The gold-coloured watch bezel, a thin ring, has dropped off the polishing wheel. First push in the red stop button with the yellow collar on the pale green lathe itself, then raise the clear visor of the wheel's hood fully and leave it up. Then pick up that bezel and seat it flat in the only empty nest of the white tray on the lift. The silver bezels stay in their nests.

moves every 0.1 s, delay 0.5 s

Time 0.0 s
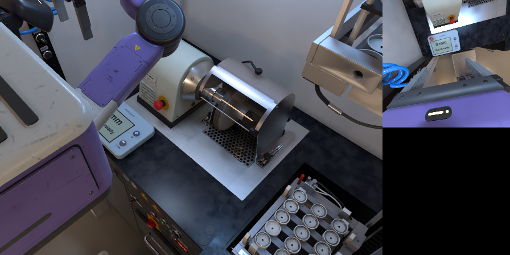C551 R423629438500600500571500430110e485600395

R500499499
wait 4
R504509499503500498460e506496493
R509521500505500495460e512492485
R515533500507500493460e516488478
R518541501509500491460e517495480
R520545501511500490460e515507487
R520545501511500490460e514514491
R519545501510500490471e512515494
R519545501510500490500e510515496
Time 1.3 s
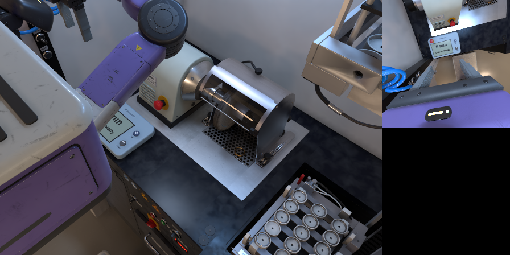C551 R425634438504600504571500429070e488598392

R519544501511500490500e508516498
R519544501511500490500e507518500
R519544501510500490500e504519503
R519544501510500490500e503522505
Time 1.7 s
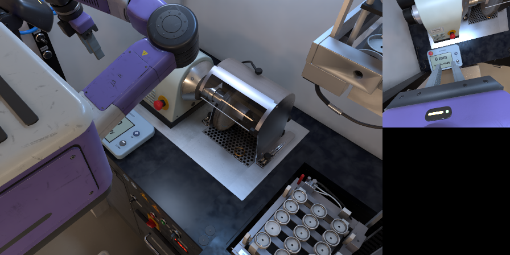C551 R433654439518597518571500429029e494599385

R519544501511500490500e499524508
R519544501511500490500e496526510
R518542500510500490500e495530511
R517539500509500490500e495530511
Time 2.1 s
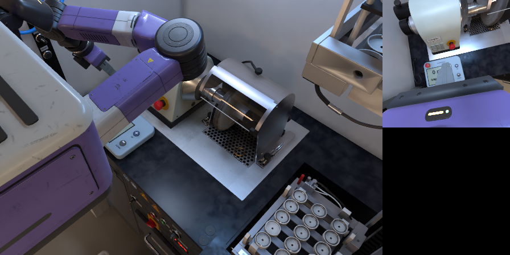C551 R442674440533588533571500429000e498607385

R514531500508500493500e493523509
R509521500506500495500e496517506
R505509500
hold
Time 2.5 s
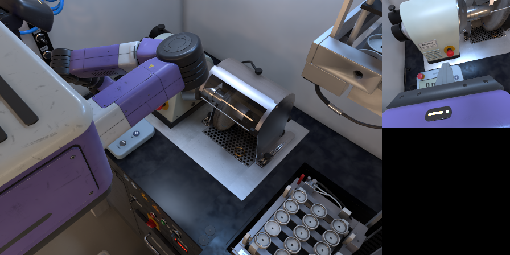C551 R451695441546576546571500429000e498617388

hold
hold
R500499499
hold
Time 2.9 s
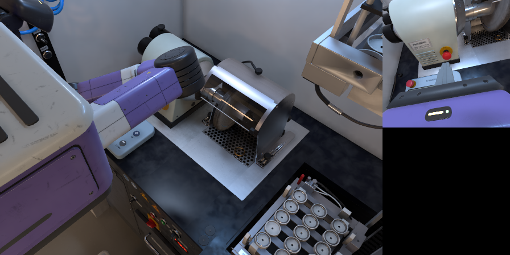C551 R456709441553565554571500430000e496628391

R500498499
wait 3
R504506503
R509514507
R514520512e503508497
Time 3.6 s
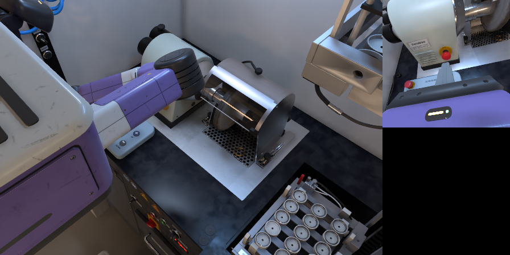C551 R457710441554564554571500429000e496628391

R516524514
R516524515500499500500
R515522514e502509497
R512514511e501504498
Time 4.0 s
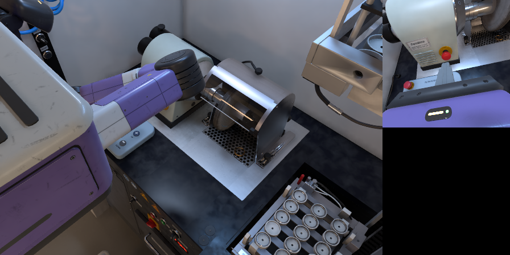C551 R458712442554564554571500429000e496629391

R510506509e501501498
R508502508e502498498
R507501506
R506501505
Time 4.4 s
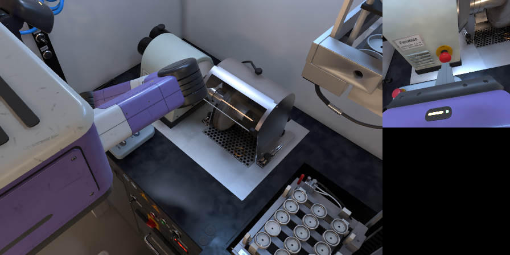C551 R465722449554564554571500430000e498634389

hold
hold
R494497493
R487494484e498502502
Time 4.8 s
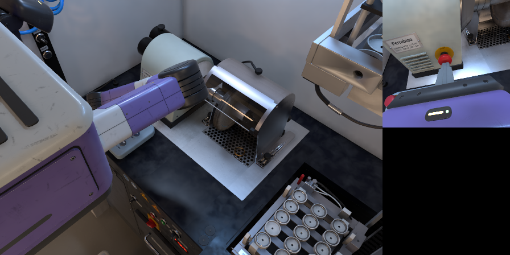C551 R469726452554564554571500430000e498634389

R486489472501499499500e500499500
R493485464502499498500e505495495
R513485465503499498500e516490481
R533485471504498497500e522482470
R542486473504498496500e529484457
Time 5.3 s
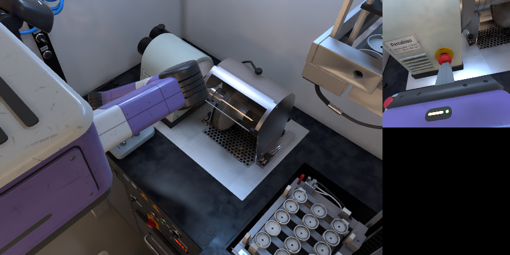C551 R469726452554564555571500430000e498635388

R542486474504498496500
R542486474504497497500e534504425
R542485475504497497500e533513409
R543486474504498496500e523510409
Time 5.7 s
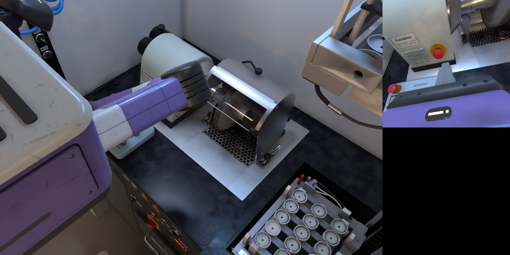C551 R468720439554562557572501431000e501632385

R542486475504497496500e512505410
R542485475505497497500
R542485474505497497500e494498413
R541486474504497496500e486505412
